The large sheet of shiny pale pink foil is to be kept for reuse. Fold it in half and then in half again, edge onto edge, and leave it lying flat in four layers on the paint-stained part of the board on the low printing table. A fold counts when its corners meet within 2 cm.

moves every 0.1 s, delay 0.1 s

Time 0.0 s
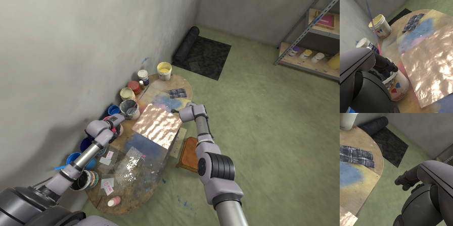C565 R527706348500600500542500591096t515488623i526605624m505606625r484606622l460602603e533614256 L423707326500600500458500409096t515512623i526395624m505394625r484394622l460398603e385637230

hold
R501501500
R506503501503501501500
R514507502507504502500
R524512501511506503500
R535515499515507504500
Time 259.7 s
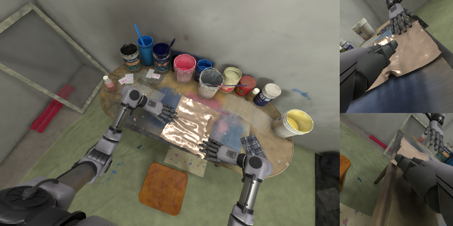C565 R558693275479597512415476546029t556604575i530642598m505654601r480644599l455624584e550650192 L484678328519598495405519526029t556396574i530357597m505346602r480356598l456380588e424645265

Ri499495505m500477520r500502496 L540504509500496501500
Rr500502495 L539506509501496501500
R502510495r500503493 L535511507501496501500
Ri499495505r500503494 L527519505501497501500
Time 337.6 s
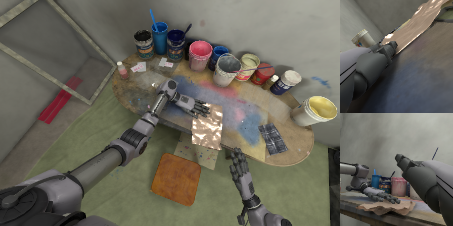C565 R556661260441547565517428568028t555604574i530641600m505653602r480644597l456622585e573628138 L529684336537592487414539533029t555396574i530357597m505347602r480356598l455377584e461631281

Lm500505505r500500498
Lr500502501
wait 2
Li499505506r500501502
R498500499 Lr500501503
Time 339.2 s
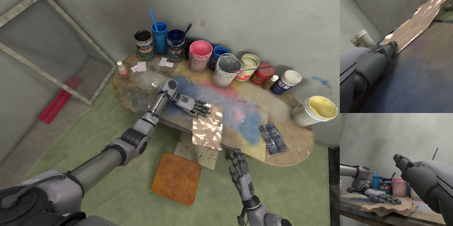C565 R556661260440547565517428568029t561600577i529636606m505652604r480643599l456622586e573628138 L529684336537592487414539533030t555396574i530357597m505346602r480355597l455377584e462631281

Rt452409539m500464516r507410461l516420481
Rt442429520i499487506r504449450l512440460 Lm500507506
Rt456459503m500487502
Rt481483497m500494500
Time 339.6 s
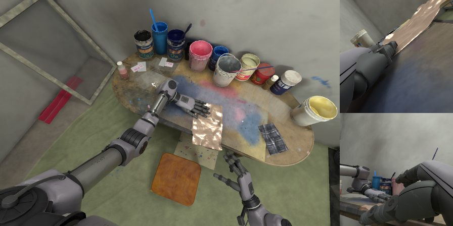C565 R556661260440547565517428568090t536505626i526608623m505612625r489541579l473540577e573628138 L529684336537592487414539533030t555396574i530357597m505346601r480355597l455377584e462631281

Rt492494498r500500494l500500495 Li499506506m500505506
Rt497502500i500497501r500500496
R496503504503500499500t498507501i499493501m500496500
R492506513506499498500t499510501i499490501m500493500 Li499506507m500507508
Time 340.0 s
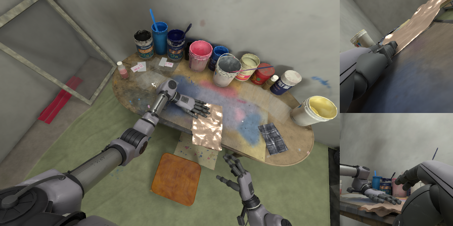C565 R556661260440547565517428568096t516489623i526605624m505606625r489540567l473537560e573628138 L529684336537592487414539533030t555396574i530357596m505347601r480355597l455377584e462631281

R488508520508498497500t500511500i499490500m500490500 Lm500507507
R488509523509497497500t500511500i499490500m500489500
R489508524508498497500t500511500i499490500m500489500
R491507524507499498500t500505500i500495500m500489500
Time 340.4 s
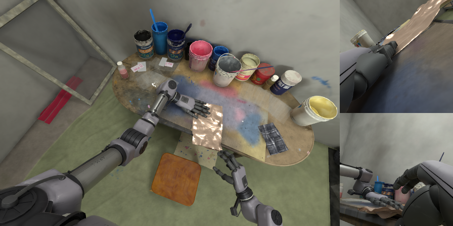C565 R552664267440542568512421560077t515502624i525592625m505596625r489540566l473537560e562639147 L529684336537592487414539533030t555396574i530357597m505347602r480355598l455377584e462631281

R494505524505500498500t500504500i500495500m500495500 Lm500507508
R497504525504500499500m500495500
R499503524t500506500m500499500r500500499
R500503521t500501500m500499500r500500499
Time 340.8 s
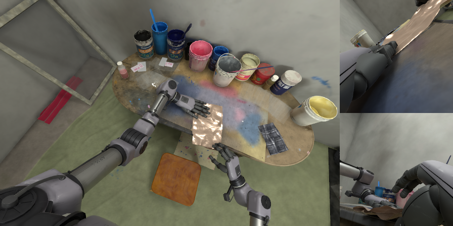C565 R549666279440537571510415553062t515509624i524585625m505587625r489540566l473537560e554646160 L529684336537592487414539533030t555396574i530357597m505347602r480355598l455377584e462631281

R501502514m500499500r500501500 Lr500501501
Rr500500501
hold
Li499507507
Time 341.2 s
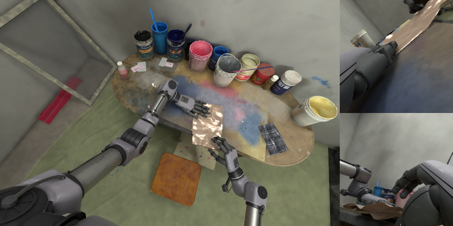C565 R549667285440537571510415552059t515510624i524584625m505585625r489540566l473537560e552648167 L529684336537592487414539533030t555396574i530357597m505347602r480356598l455377584e462631281

hold
hold
Lr500500501
Rt500501500i500499500m500499500 Lm500506507
Rt500504500i500496500m500496500
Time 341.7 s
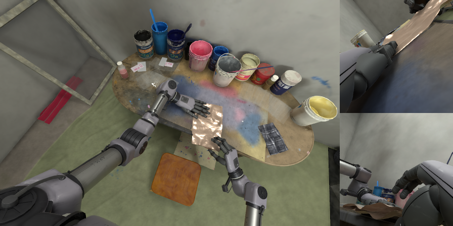C565 R549667285440537571510415552060t515510624i524584625m505585625r489540567l473537560e552648166 L529684336537592487414539533029t555396574i530357597m505347602r480355598l455377584e462631281

Rt500505500i500495500m500495500 Lm500506506r500501500
Rt500505500i500495500m500495500 Lm500508508
Rt500504500i500495500m500495500 Lr500500499
Rt500504500i500495500m500495500 Li499506506m500506506r500501500
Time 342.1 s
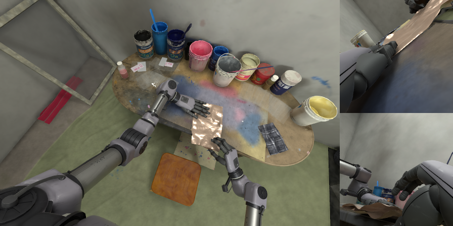C565 R549667285440537571510415552051t515514624i523580625m505580625r489540567l473537560e552648166 L529684336537592487414539533029t555396574i530357597m505347602r480356598l455377584e462631281

Rt500504500i500495500m500495500
Rt500504500i500495500m500495500 Lr500501499
Rt500504500i500495500m500495500 Lr500501499
Rt500504500i500495500m500495500 Lr500501498
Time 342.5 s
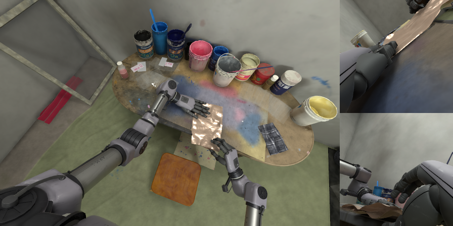C565 R549667285440537571510415552040t515519624i523574625m505574625r489540567l473537560e552648166 L529684336537592487414539533029t555396574i530357597m505347602r480356599l455377584e461631281

Rt500504500i500495500m500495500
Rt500504500i499495500m500495500 Li499505506r500499495
Rt500504500i500495500m500495500 Lm500506506
Rt500505500i499495500m500495500 Lr500498499
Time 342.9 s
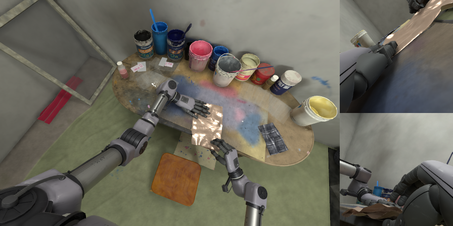C565 R549667285440537571510415552029t515523624i522568625m505568625r489540567l473537560e552648166 L529684336537592487414539533030t555396574i530357597m505346602r480356596l455377584e462631281

Rt500505500i499494500m500495500 Lr500497499
Rt500505500i499494500m500495500 Li499507507r500498500
Rt500505500i499494500m500495500 Lr500502504
Rt500505500i499494500m500495500 Lr500503504
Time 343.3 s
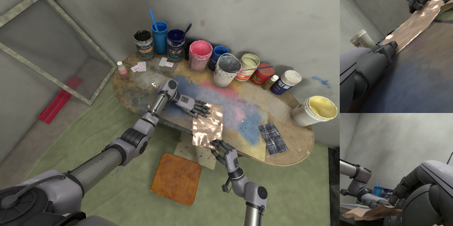C565 R549667285440537571510415552017t515529625i522561626m505562625r489540567l473537560e552648166 L529684336537592487414539533030t555396574i530356596m505346601r480352593l455377584e462631281

Rt500505500i499494500m500495500
Rt500505500i499494500m500495500
Rt500505500i499493499m500495500 Lm500507507
Rt500505500i499493499m500495500
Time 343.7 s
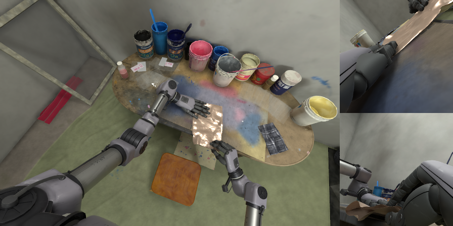C565 R549667285440537571510415552005t515534625i521554626m505556625r489540567l473537560e552648166 L529684336537592487414539533030t555396574i530357597m505346601r480355597l455377584e462631281

Rt500505500m500495500
Rt500507500m500494500 Li499507507m500507508
Rt500505499m500498499
Rt501515495i499493497m500494496r500500498l500500499
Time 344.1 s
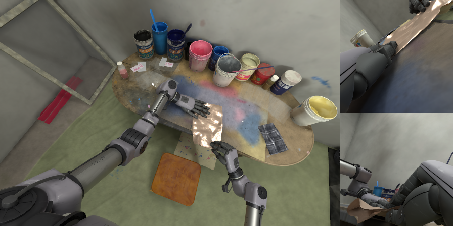C565 R549667285440537571510415552000t515535626i521550625m505551626r489540567l473537560e552648166 L529684336537592487414539533030t555396574i530357597m505347602r480355597l455377584e462631281

Rt502523491i499489495m500490494r500500497l500500497
Rt503527490i499487495m500488494
Rr500500497
Rr500500497l500500498
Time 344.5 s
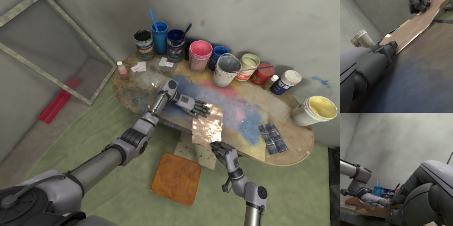C565 R549667285440537571510415552000t515535626i521548625m505549625r489540564l473537557e552648166 L529684336537592487414539533030t555396574i530357597m505347602r480355597l455377584e462631281

Rl500500498
Rr500500497l500500498 Li499507508
Rl500500498
Rr500501497l500501498
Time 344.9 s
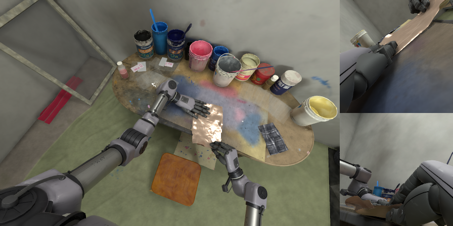C565 R549667285440537571510415552000t515536626i521550625m505549625r489540560l473537555e552648166 L529684336537592487414539533030t555396574i530357597m505346602r480355597l455377584e462631281

Rr500501497l500501498
Rl500501498
Rr500501498 Lm500507507
Rl500501499
Rr500501499l500501499
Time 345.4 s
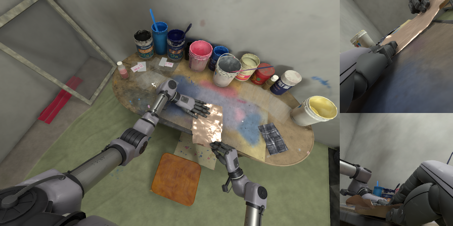C565 R549667285440537571510415552000t515536626i521550625m505549625r488541557l473539552e552648166 L529684336537592487414539533030t555396574i530357597m505347602r480355597l455377584e462631281

Rr500502499
Rl500501499 Li499507507
Rr500501500
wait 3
R500490502496500500500
R500479507493500501500
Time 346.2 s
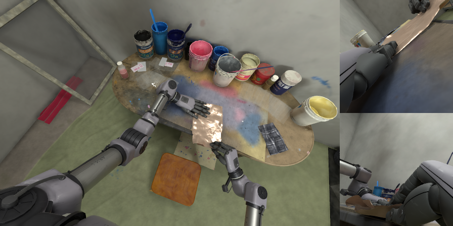C565 R549667285440537571510415552000t515536626i521550625m505549625r488543556l472540551e552648166 L529684336537592487414539533029t555396574i530357597m505347602r480355597l455377584e462631281

R501472511490500502500
R501472513487500502500
R502475515486500502500 Li499507507
R503478517486501503500
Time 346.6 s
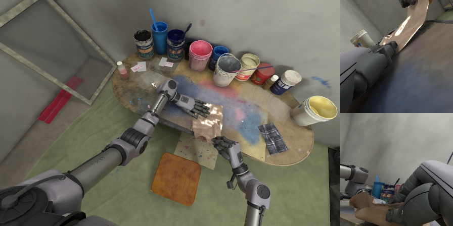C565 R550657289439545565511424564000t515537626i521550626m505549625r488543556l472540551e550649168 L529684336537592487414539533029t555396574i530357597m505347602r480355597l455377584e462631281

R503482518486501503500
R503484518486501502500
R503487518486500502500
R503489518486501503500
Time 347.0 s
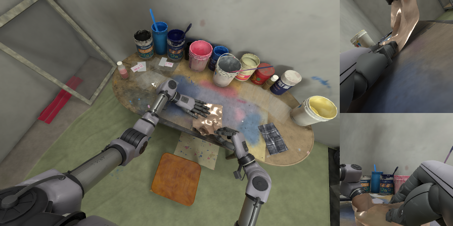C565 R552649297437555555514439578000t515537626i521550626m505549625r488543556l472540551e546651179 L529684336537592487414539533029t555396574i530357597m505347602r480355597l455377584e462631281

R503492517486501503500
R503493517486500502500
R503495518486500502500
R503495518486500502500
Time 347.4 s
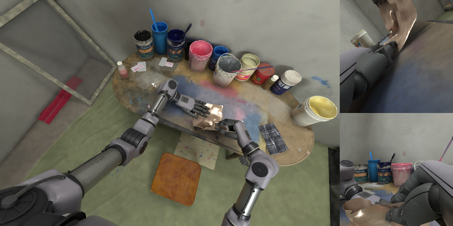C565 R553645304435562543517456588000t516537626i521551626m505549626r488543556l472540551e544651194 L529684336537592487414539533029t555396574i530357597m505347602r480355597l455377584e462631281

R502497518486500502500
R503498518486500502500
R503500518486500502500
R503501518487500502500
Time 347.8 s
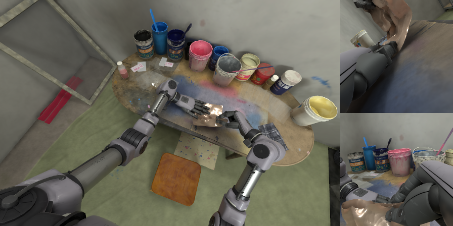C565 R554644312432567530518476595000t516537626i521551626m505548625r488543556l472540551e544648209 L529684336537592487414539533029t555396574i530357597m505347602r480355597l455377584e462631281

R502501517488500502500
R503500515489500501500
R502500509493500500500
hold
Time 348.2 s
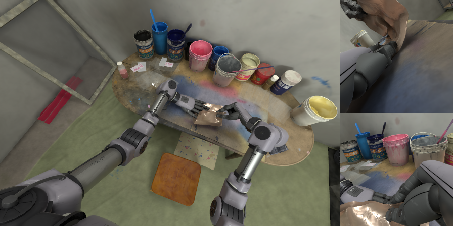C565 R556644319430569517518494598000t516537626i521551626m505548626r488543556l472540551e546643222 L529684336537592487414539533029t555396574i530357597m505347602r480355597l455377584e462631281

hold
hold
hold
R500504505496500501500
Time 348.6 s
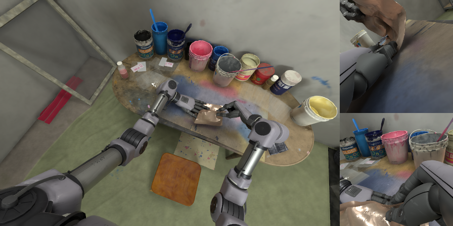C565 R556644320430570516518496598000t516537626i521551626m505548625r488543556l472540551e546642224 L529684336537592487414539533029t555396574i530357597m505347602r480355597l455377584e462631281

R501507511491500502500
R502508515489500502500 Li499507508
R503509515488500502500
R502509515488500502500
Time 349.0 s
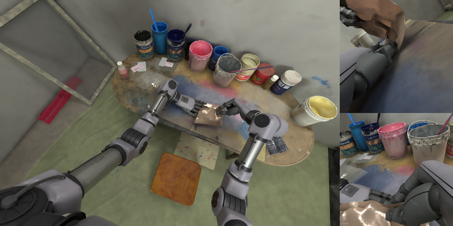C565 R556646323428569508518507598000t516537626i521551626m505548625r488543556l472540551e547638229 L529684336537592487414539533029t555396574i530357597m505347602r480355597l455377584e462631281

R502510514488501501500
R503512516488501501500
R503515517488500502500
R503517517489500502500
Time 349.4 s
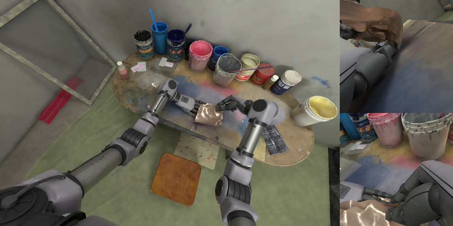C565 R558650330426567496518525595000t516538626i521551626m505548625r488543556l472540551e550631239 L529684336537592487414539533030t555396574i530357597m505347602r480355597l455377584e462631281

R503519514490500501500
R502519511493501500500 Li499507507
R501517508496501500500 Lm500506507
R500511504
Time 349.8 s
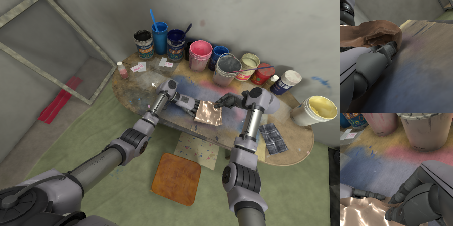C565 R559658336424564486516539591000t516538626i521552626m505548625r488543556l472540551e554621248 L529684336537592487414539533030t555396574i530357597m505347602r480355597l455377584e462631281

hold
R500502498500500499500
hold
hold
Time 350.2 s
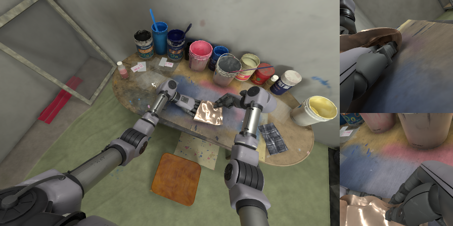C565 R559660338424563486517540590000t517538626i521552626m505547625r488543556l472540551e555619250 L529684336537592487414539533030t555396574i530357597m505346602r480355597l455377584e462631281

Lm499506506
hold
Lm499505505
Lm499506506
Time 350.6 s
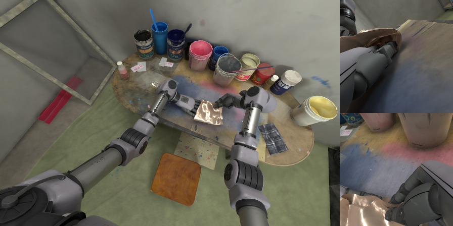C565 R559660338424564485517540590000t517538626i521551626m505547625r488543556l472540551e554619250 L529684336537592487414539533030t555396574i530357597m505347602r480355597l455377584e462631281

Li499508507
hold
hold
hold
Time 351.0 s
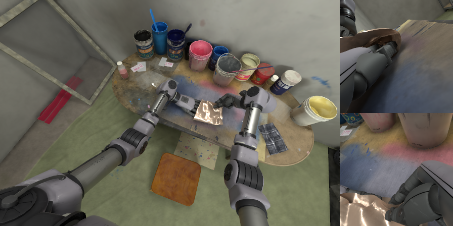C565 R559660338424564486517540590000t516537626i521551626m505547625r488543556l472540551e554619250 L529684336537592487414539533029t555396574i530357597m505347602r480355597l455377584e462631281

Li499507508
hold
hold
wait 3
R499504500502500500500
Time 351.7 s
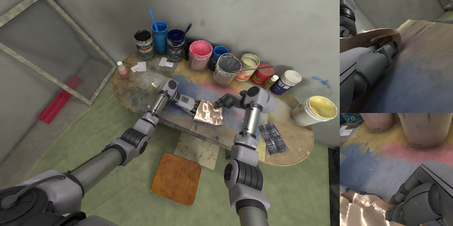C565 R559660338424564486517540590000t516537626i521551626m505547625r488543556l472540551e554619250 L529684336537592487414539533029t555396574i530357597m505347602r480355597l455377584e462631281

R498507501504500499500
R498509501506500499500
R498508500506500499500 Lm499506507
R498508500506500499500 Lm499506507
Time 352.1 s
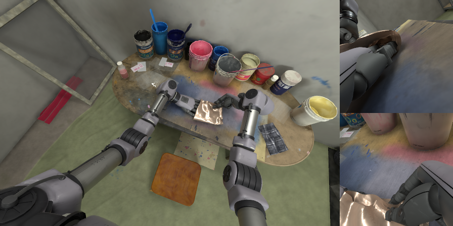C565 R559663339425565489517535592000t516537626i521551626m505547624r488543556l472540551e554620249 L529684336537592487414539533030t555396574i530357597m505347602r480355597l455377584e462631281

R498508500506500499500 Lm499506507
R499508499506501499500 Lm499506507
R499507498506501499500 Lm499506506
R499505498
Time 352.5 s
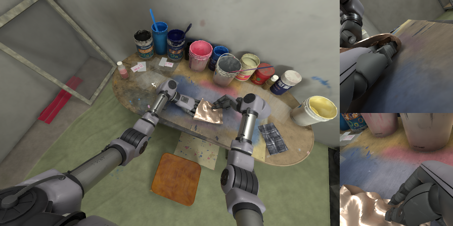C565 R558666339426567495518526595000t517537626i521551626m505546624r488543556l472540551e553623246 L529684336537592487414539533030t555396574i530357597m505346602r480355597l455377584e462631281

hold
Lt501500500
Lm499506507
Li498508509m499506507
L498505497m499506507
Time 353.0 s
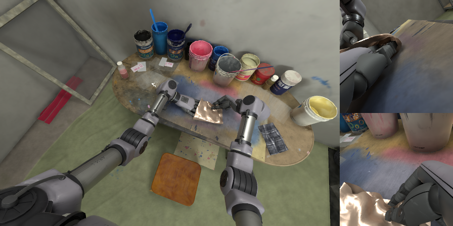C565 R558666339426567497518524595000t517537626i521551626m505546624r488543556l472540551e552625245 L529684336537592487414539533030t555396574i530357597m505346602r480355597l455377584e462631281

R499503499 L497499497m499506506
R500504499 L494493498m499505505
L485492502i499507506m499505505
R499503498 L475495508i499504504m499503502r500498497
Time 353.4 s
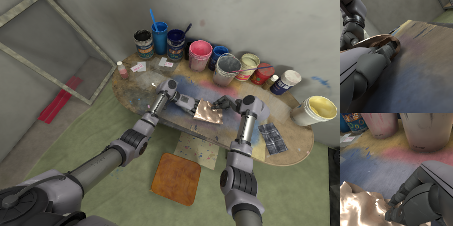C565 R558667339426567497518524595000t517537626i521551626m505546624r488543556l472540551e552625245 L528682336535593487413538533026t555396574i530360601m505349605r480357600l455377584e461632280

L470497511i499501501m500499499r500498497
L471499510i500499499m500495495r500499499
L473500509i500497496m500495495
L473500510i500495494r500500501
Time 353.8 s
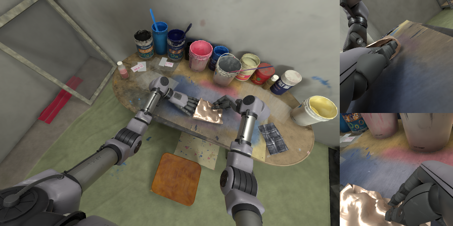C565 R558667339426567497518524595000t517537626i521551626m505546624r488543556l472540551e552625245 L517681340534593488413536533025t556396574i530363603m505350605r480355596l455377584e455633282

L472499510i501495495
L472497510
L475490509i500499499
L479483507
